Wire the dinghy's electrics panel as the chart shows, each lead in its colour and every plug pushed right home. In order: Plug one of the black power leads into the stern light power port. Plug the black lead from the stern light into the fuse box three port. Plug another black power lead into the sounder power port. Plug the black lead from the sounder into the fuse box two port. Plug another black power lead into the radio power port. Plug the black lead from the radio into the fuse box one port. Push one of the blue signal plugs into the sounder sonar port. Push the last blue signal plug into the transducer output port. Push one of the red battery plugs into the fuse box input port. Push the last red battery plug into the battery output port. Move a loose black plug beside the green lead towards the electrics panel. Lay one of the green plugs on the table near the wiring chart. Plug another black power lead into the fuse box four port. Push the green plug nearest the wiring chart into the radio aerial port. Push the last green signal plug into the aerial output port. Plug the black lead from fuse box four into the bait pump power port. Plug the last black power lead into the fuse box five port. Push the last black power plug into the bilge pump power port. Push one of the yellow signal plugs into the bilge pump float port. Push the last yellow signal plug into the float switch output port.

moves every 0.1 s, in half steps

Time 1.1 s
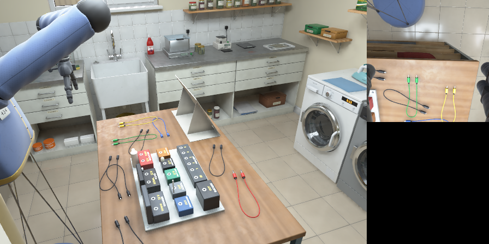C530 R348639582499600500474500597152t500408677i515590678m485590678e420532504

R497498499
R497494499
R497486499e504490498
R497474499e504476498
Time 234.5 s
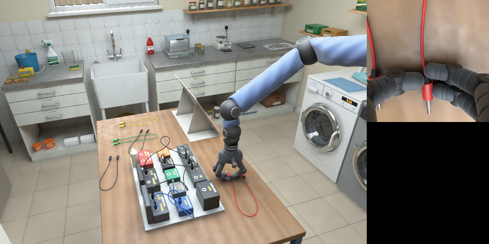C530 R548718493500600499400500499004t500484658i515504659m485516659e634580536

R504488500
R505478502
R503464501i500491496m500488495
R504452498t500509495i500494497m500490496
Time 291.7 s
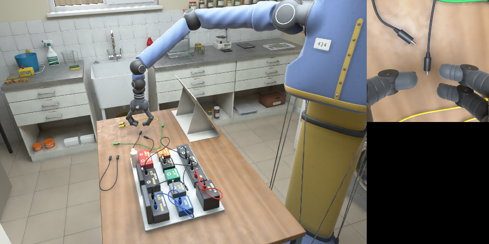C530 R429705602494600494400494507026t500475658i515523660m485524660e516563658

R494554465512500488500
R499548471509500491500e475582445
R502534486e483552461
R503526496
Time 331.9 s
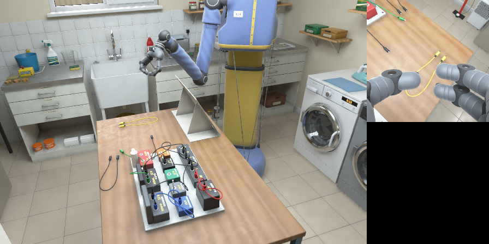C530 R441640650457577453419490558018t500479659i515520660m485519660e531685746

B474457528
B476459527
B477462525
B478465524
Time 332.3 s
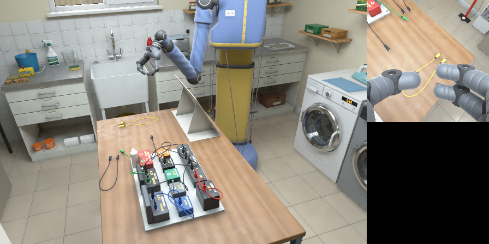C530 R438641651461577449415490551018t500479659i515520660m485519660e519685755

B480467522
B483470519
B484473518
B485477516
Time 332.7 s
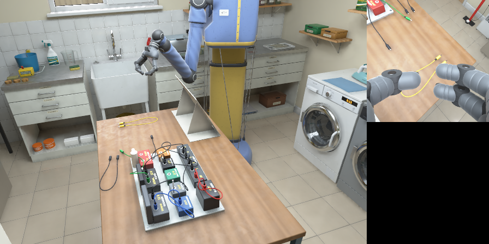C530 R435641652464577447412490546018t500479659i515520660m485519660e510685760

B488481513
B490484510
B492487508
B494491506
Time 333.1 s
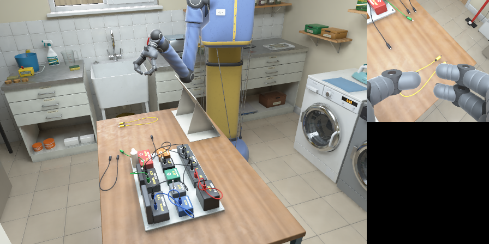C530 R434640652465577446410490543018t500479659i515520660m485519660e505685763

B497494504
hold
B499498502
B499495504
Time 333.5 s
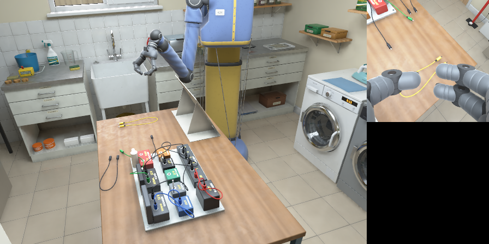C530 R434640651466577446410490542018t500479659i515520660m485519660e503685763

B499491506
B498487509
B498483512
B498480514
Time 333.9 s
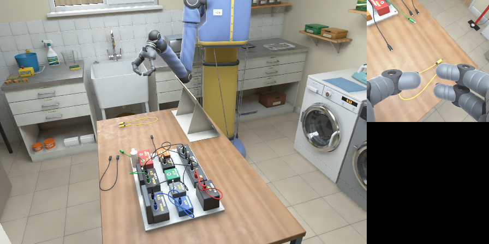C530 R432640649468577444409490540018t500479659i515520660m485519660e500685762

B497477516
B496473518
B496470520
B496467523
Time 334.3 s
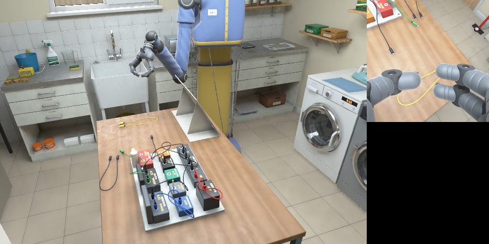C530 R430640643471576443407490534018t500479659i515520660m485519660e491685760

B495463525
B495461526
B495458529
B495456530
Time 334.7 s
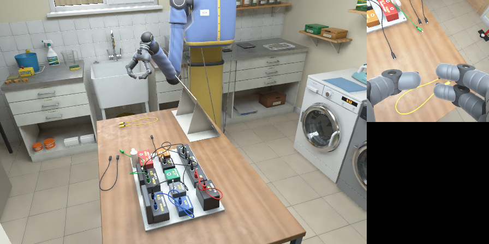C530 R427640634476577440404490526018t500479659i515520660m485519660e478685756

B495454531
B494452533
B494451534
B494450534
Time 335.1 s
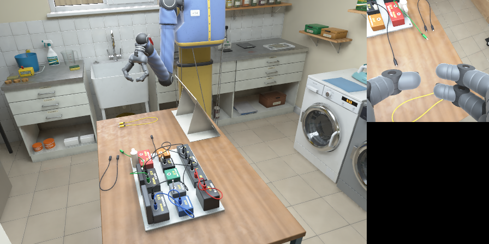C530 R425640623482577438402490516018t500479659i515520660m485519660e463685750

B494448535
B494447536
B494447536
B494447536
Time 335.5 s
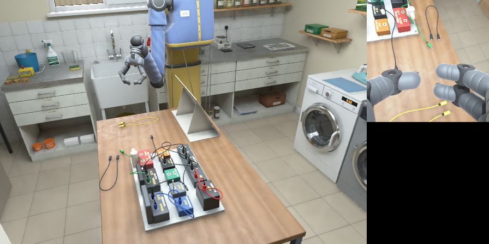C530 R423640610489577437401490505018t500479659i515520660m485519660e448685741

B494446537
B494447536
B494447536
B494448536
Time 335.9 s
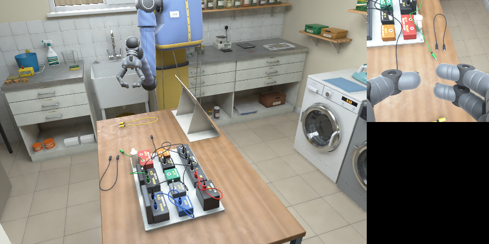C530 R424640598496577436401490494018t500479659i515520660m485519660e433685730

B494450535
B494451533
B494452532
B495454532
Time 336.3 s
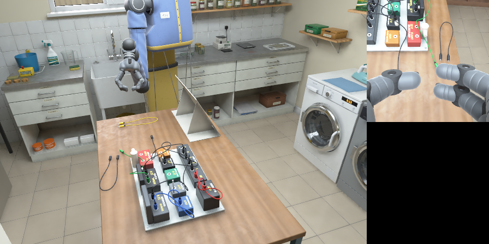C530 R425640587503577436402490484018t500479659i515520660m485519660e420685719

B495455531
B495458528
B495461526
B495463526
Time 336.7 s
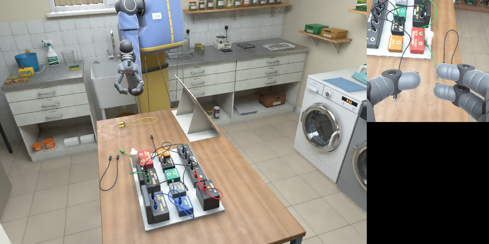C530 R427640577508577436404490475018t500479659i515520660m485519660e410685709

B496467523
B496470521
B496472519
B497475516
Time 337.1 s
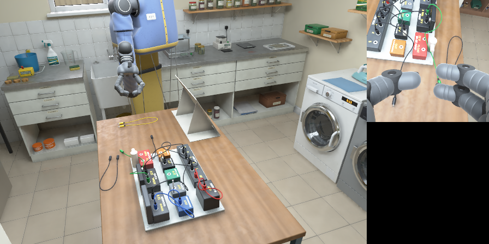C530 R429640571512577437405490469018t500479659i515520660m485519660e404685700

B498479514
B498483512
B498486510
B498491507
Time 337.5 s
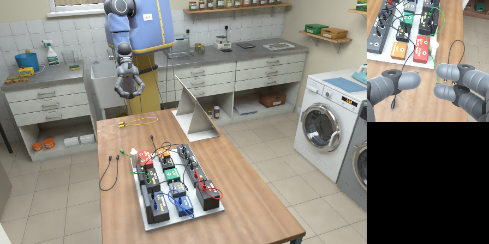C530 R430640567514577437407490466018t500479659i515520660m485519660e401685695

B499494504
hold
hold
hold
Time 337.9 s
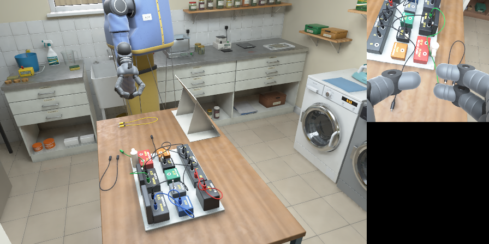C530 R431640567515577437407490466018t500479659i515520660m485519660e400685694

hold
hold
R488518499504498503500t500496500i500504500m500504500
R478544495509496505500
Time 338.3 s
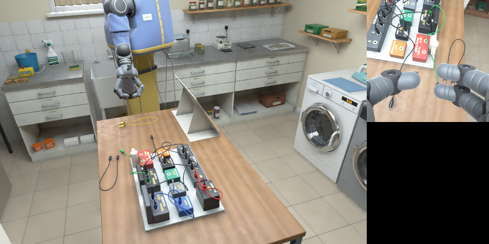C530 R429644566514578439407489464021t500477659i515521660m485520660e401686695

R470572493516494510500
R463592489521490516500
R457602485527486518500
R457606485531484518500
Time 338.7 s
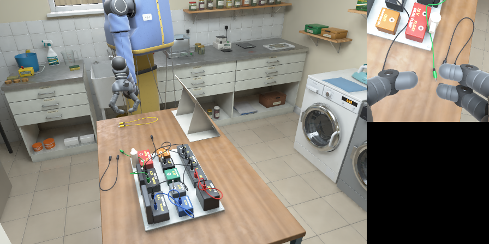C530 R420666563510589456412487454026t500475659i515523661m485523660e403686697

R458604487533484517500e499492471
R455602486533484517500
R455600486529486515500
R458592487525488510500
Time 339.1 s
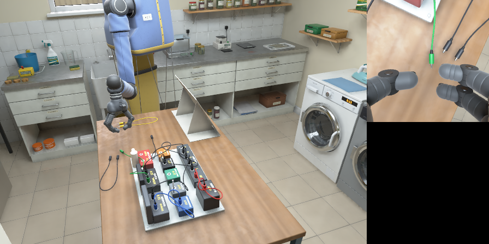C530 R410690560504598479420490441026t500475659i515524661m485523660e401684691

R468570493517492507500
R479546497509494505500
R489522501
hold
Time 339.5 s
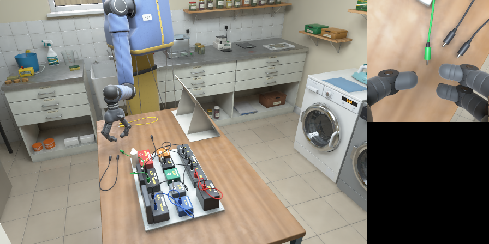C530 R406699559502599486422493437026t500475659i515524661m485523660e399684689

hold
hold
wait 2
R499498503
hold
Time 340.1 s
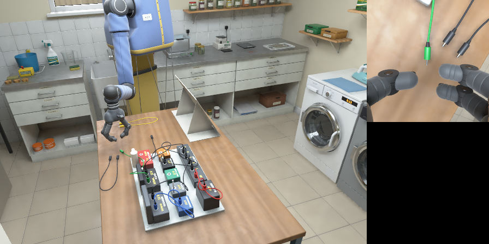C530 R406699559502599486422492437026t500475659i515524661m485523660e398684690

hold
R501496502
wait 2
R512516488507500501500
R523536473514502502500
R529544468517502503500
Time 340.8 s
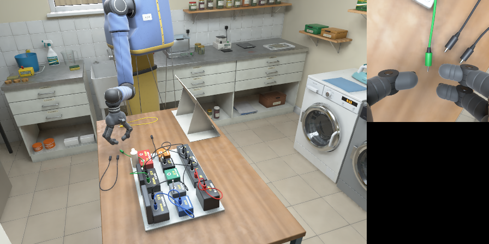C530 R409704556501600491422495438026t500475659i515524661m485523660e398682685

R527542469514502502500
R519534480509502500500
R508524494504502500500
R504518503
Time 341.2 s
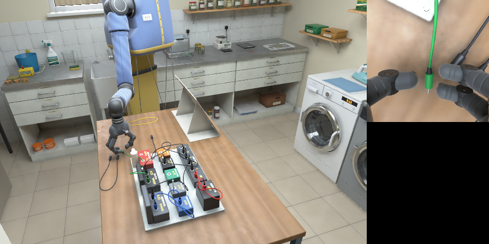C530 R413713551500600500421500439026t500475659i515524661m485523660e399679677

R502516504
R505514506
R510510511
R513506514
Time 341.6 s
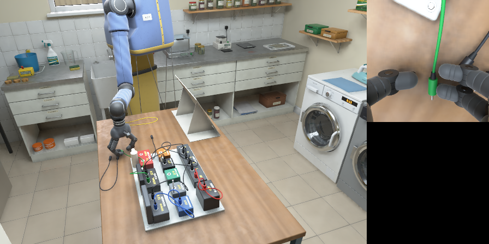C530 R414717552500600500421500439026t500475659i515524661m485523660e399680679

R514504515
R514508515
R511510513
R504508509i500499500
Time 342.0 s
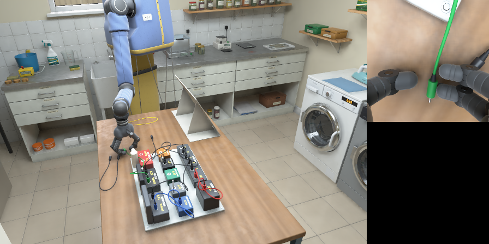C530 R417718554499600499421499438026t500475659i515523660m485523660e399681681

hold
hold
hold
Ri500501500
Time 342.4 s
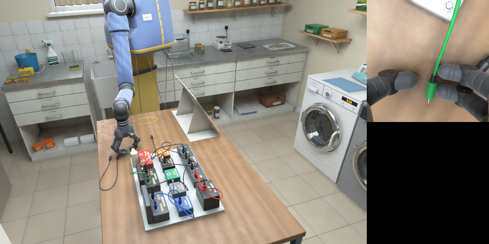C530 R417718554500600499421500439025t500475658i515522660m485523660e399681681

Rm500501500
Rt500504500i500496500m500496500
Rt500505500
Rm500495500
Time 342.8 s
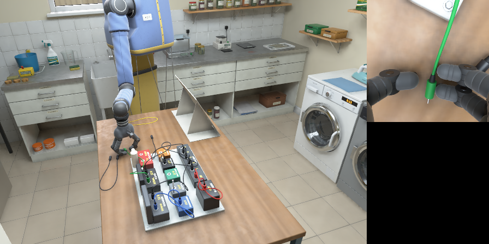C530 R417718554500600500421500439020t500477658i515520660m485521660e400681681

Rt500504500i500496500m500495500
Ri500496500
Rt500503500i500496500m500496500
Rt500503501i500496501m500496501
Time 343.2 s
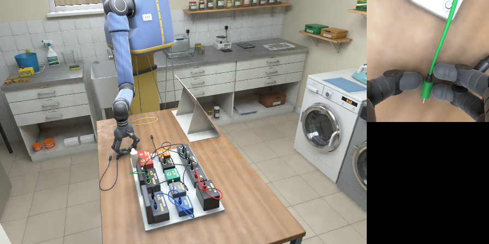C530 R417718554500600500421500439012t500481658i515516659m485516660e400681681

Rt500503501i500496501m500496501
Rt500504500i500496500m500496500
Rt500499500i500495500m500501500
Ri500495500
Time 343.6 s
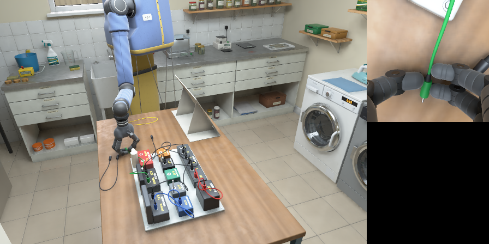C530 R417718554500600500421500439007t500483659i515513660m485514660e400681681

Ri500495500
Ri500495500
Ri500495500
Ri500495500
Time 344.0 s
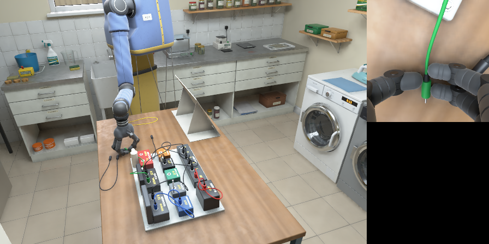C530 R417718554500600500421500439008t500481659i515508660m485515660e400681681

Ri500495500
Rt500504499i500498499m500498499
Rt500509496i500495496m500493497
Rt500514493i500491494m500489495
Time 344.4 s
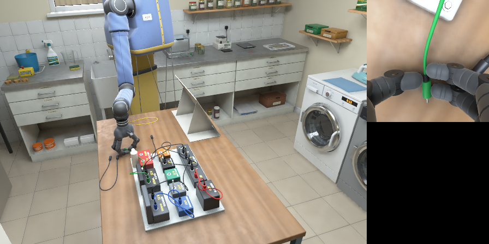C530 R417718554500600500421500439006t500482659i515507660m485515660e400681681

Rt500514492i500489493m500488494
hold
hold
Rt500513493i500490494
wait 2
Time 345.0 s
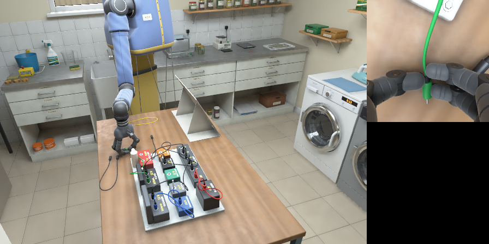C530 R417718554500600500421500439003t500485658i515506659m485514659e399681681

hold
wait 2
R502482504
R504464505
R517448507495506498500t500510495i500492496m500490496
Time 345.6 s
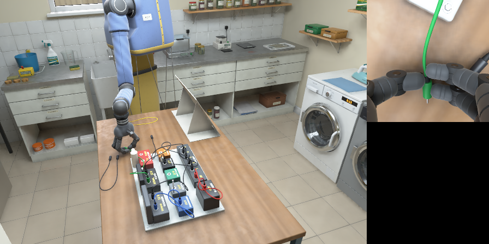C530 R417715554500600500421500439003t500485658i515506659m485514660e400681681

R530440507492510497500t500509495m500491496e517498498
R537436507491512495500
R537428502488516495500
R530416492481516494500t500510494m500490495
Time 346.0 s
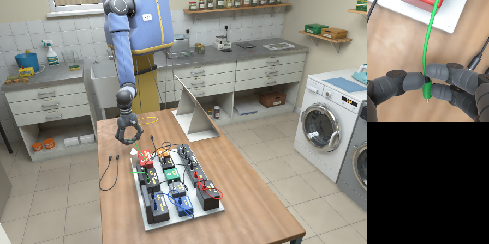C530 R425701555503600492415498447003t500485658i515506660m485514660e403681682

R523402482475514490500t500510495m500491496
R517396476473514486500m500490496
R515394471471514487500t500511494i500491495m500489495
R511398459470516488500
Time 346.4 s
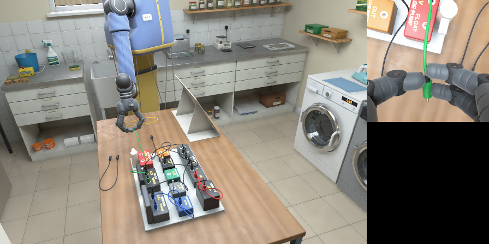C530 R429679549509595471410496457002t500485658i515505660m485514661e404680680

R505408446467516487500t500512494
R496420424463514487500t500513493i500490494m500488494
R490436407461514488500t500513492m500487493
R485448396463514489500t500513492i500489493
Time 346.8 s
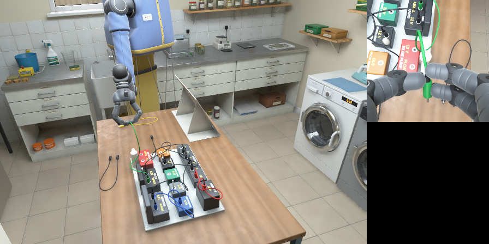C530 R429662531512584447405495469002t500485658i515505660m485514661e404678675

R482456391462514490500i500489494
R491462386462514490500e502484472
R505470388462512490500e499484471
R526478394462512492500e500482469
